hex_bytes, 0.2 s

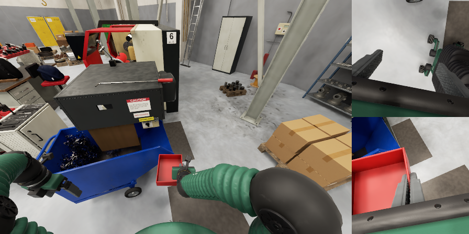R 38 661 341, -1 74 67, 100 1 0, 4. L -490 595 179, 0 100 0, 100 0 0, 110. Base. Head 0 40. Camera 894, 0 64 77, 100 0 0

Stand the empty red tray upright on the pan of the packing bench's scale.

7FE7F57FC800800800FFF7FB7F480480080080000066352D745800800
